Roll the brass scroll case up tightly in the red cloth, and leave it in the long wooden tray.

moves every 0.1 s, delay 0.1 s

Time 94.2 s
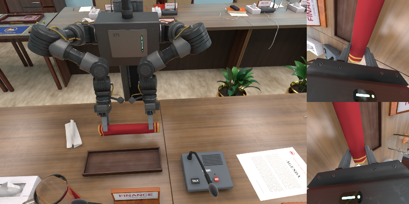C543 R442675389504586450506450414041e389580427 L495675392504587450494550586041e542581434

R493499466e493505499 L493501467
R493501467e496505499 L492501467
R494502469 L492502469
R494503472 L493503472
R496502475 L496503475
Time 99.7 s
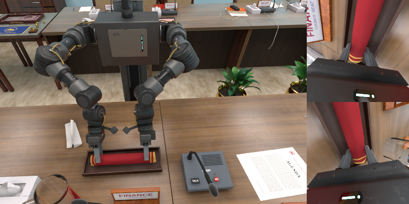C543 R437690361504586449506449414041e388599423 L491691365504586450494550586044e532599429

hold
hold
L500499501
R500497501 L500497501
R500494503 L499495502
R501492504 L499492504
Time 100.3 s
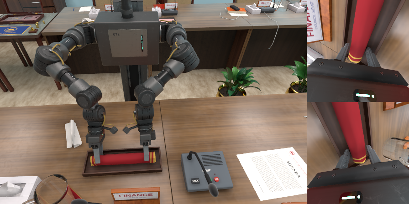C543 R437690361504586449506449414051e388598423 L491690365504586450494550586051e532598429

R501490506500500500505 L499490507500500500505
R500487507 L499487508
R499485509500500500513 L500485509500500500514
R499483510 L500483511
R497481513501500500515 L500481514501500500515
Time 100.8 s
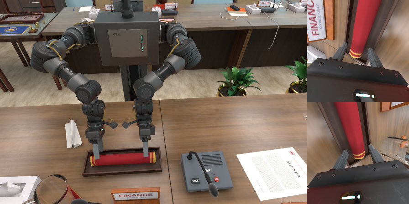C543 R437683365504586449506449414065e385593424 L490684369504586450494550586065e534592430

R495479516502500500500 L501479517502500500500
R492479521503500500516 L504478520503500500516
R491476525504500500500e487476508 L507476523504500500500
R489474528506500501516 L509475527506500500516
R486473530507500501500 L512474532507500500500
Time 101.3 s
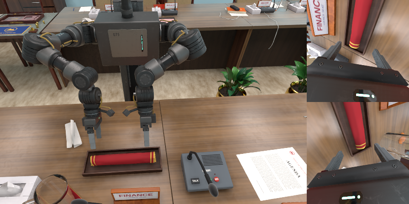C543 R434672375504588453506453412102e379582428 L492672379503589454494546588102e540581433

R484473532508500500500 L514473535508500500500
R482475532508500500500 L515473534508500500500
R481476531508500501500 L514474533508499501500
R483477530508500501500 L513476532508499501500
R485479528508500501500e485480515 L512479529508500500500
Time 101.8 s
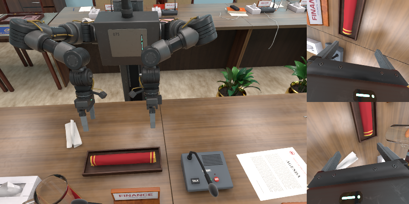C543 R425658391503594465507465407110e368571435 L499658397502594465493535593110e551570440

R486481525507500501500 L510482526507500500500
R490485519505500500500 L508486520506500500500
R495492510503500500500 L504493510
hold
hold
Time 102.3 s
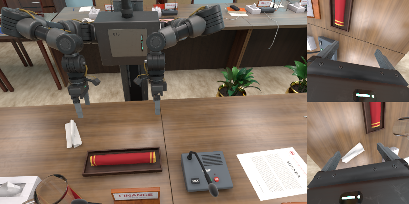C543 R419651401503596473507473404110e363566439 L503651407502596474493526596110e555565444

L500500500
hold
L500499501
L500499501
hold
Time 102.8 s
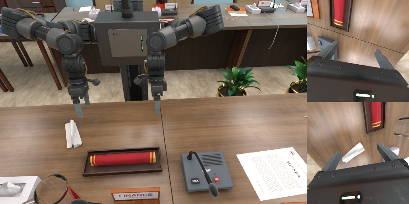C543 R419651401502596473507473404110e363566439 L503651407502597474493526596110e555565444

hold
hold
hold
hold
hold
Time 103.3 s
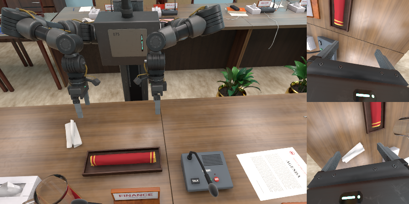C543 R419651401502596473507473404110e363566439 L503651407502597474493526596110e555565444

hold
hold
hold
hold
hold
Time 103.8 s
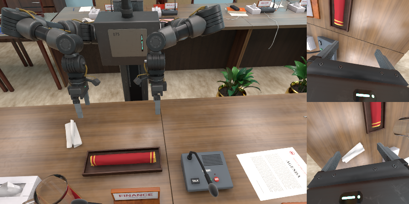C543 R419651401502596473507473404110e363566439 L503651407502597474493526596110e555565444

done
